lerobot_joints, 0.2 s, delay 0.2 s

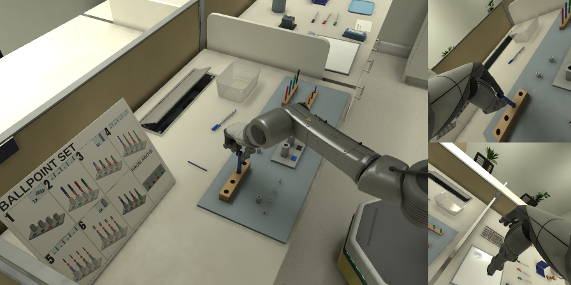R joints 64 76 -30 103 -105 89 -143, 605 -318 417, 0 0 -100, 100 0 0, 104, tips 9 -10 133, 25 112 135, 7 113 135, -11 113 131. L joints 30 70 -36 98 75 -45 -2, 665 433 116, 6 -4 -100, -87 49 -7, 0, tips 16 -37 134, 17 -60 135, 7 -47 76, -11 -44 67. Torso joints 710. Base. Camera 394 1125 865, 33 -65 -69, -89 -46 1
{"right_j1.pos": 63.7, "right_j2.pos": 76.2, "right_j3.pos": -29.8, "right_j4.pos": 102.8, "right_j5.pos": -105.1, "right_j6.pos": 89.0, "right_j7.pos": -142.8, "right_grip.pos": 100, "right_thumb_x.pos": 8.8, "right_thumb_y.pos": -9.9, "right_thumb_z.pos": 133.1, "right_index_x.pos": 24.9, "right_index_y.pos": 112.2, "right_index_z.pos": 134.9, "right_middle_x.pos": 6.5, "right_middle_y.pos": 112.7, "right_middle_z.pos": 135.3, "right_ring_x.pos": -11.4, "right_ring_y.pos": 113.1, "right_ring_z.pos": 131.4, "left_j1.pos": 30.4, "left_j2.pos": 70.0, "left_j3.pos": -36.4, "left_j4.pos": 98.2, "left_j5.pos": 75.4, "left_j6.pos": -45.1, "left_j7.pos": -2.2, "left_grip.pos": 0, "left_thumb_x.pos": 16.4, "left_thumb_y.pos": -37.3, "left_thumb_z.pos": 133.6, "left_index_x.pos": 17.4, "left_index_y.pos": -60.0, "left_index_z.pos": 134.9, "left_middle_x.pos": 6.9, "left_middle_y.pos": -47.3, "left_middle_z.pos": 75.6, "left_ring_x.pos": -10.6, "left_ring_y.pos": -43.7, "left_ring_z.pos": 67.0, "t1.pos": 710.1, "forward.pos": 0.0, "left.pos": 0.0, "turn_left.pos": 0.0}

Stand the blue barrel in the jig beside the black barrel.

{"right_j1.pos": 63.7, "right_j2.pos": 76.2, "right_j3.pos": -29.8, "right_j4.pos": 102.8, "right_j5.pos": -105.0, "right_j6.pos": 89.1, "right_j7.pos": -142.8, "right_grip.pos": 100, "right_thumb_x.pos": 8.8, "right_thumb_y.pos": -9.9, "right_thumb_z.pos": 133.1, "right_index_x.pos": 24.9, "right_index_y.pos": 112.2, "right_index_z.pos": 134.9, "right_middle_x.pos": 6.5, "right_middle_y.pos": 112.7, "right_middle_z.pos": 135.4, "right_ring_x.pos": -11.4, "right_ring_y.pos": 113.0, "right_ring_z.pos": 131.4, "left_j1.pos": 31.0, "left_j2.pos": 74.8, "left_j3.pos": -34.0, "left_j4.pos": 110.2, "left_j5.pos": 72.3, "left_j6.pos": -49.4, "left_j7.pos": 9.4, "left_grip.pos": 0, "left_thumb_x.pos": 17.4, "left_thumb_y.pos": -53.3, "left_thumb_z.pos": 128.6, "left_index_x.pos": 20.0, "left_index_y.pos": -45.8, "left_index_z.pos": 129.1, "left_middle_x.pos": 6.9, "left_middle_y.pos": -47.4, "left_middle_z.pos": 70.7, "left_ring_x.pos": -10.6, "left_ring_y.pos": -44.6, "left_ring_z.pos": 62.0, "t1.pos": 710.0, "forward.pos": 0.0, "left.pos": 0.0, "turn_left.pos": 0.0}
